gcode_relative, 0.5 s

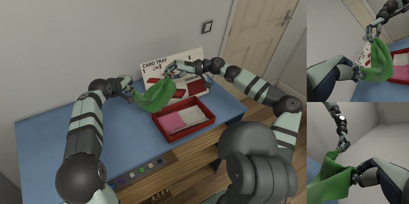R 591 -187 372, 37 60 -71, 37 61 70, 0, tips 15 38 102, 18 49 105, 4 49 105, -10 44 102. L 580 -11 371, 13 -35 -93, -71 62 -33, 0, tips 13 -35 106, 19 -44 106, 4 -42 106, -11 -39 102. Base. Camera 15 195 911, 62 -33 -71, -47 -88 0

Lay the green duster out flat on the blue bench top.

T1 G91 G1 X-1.3 Y11.0 Z-11.3 A2.9 B1.2 C-0.8 S0.0
T2 G91 G1 X-0.4 Y0.1 Z6.3 A7.0 B-6.4 C-3.6 S0.0
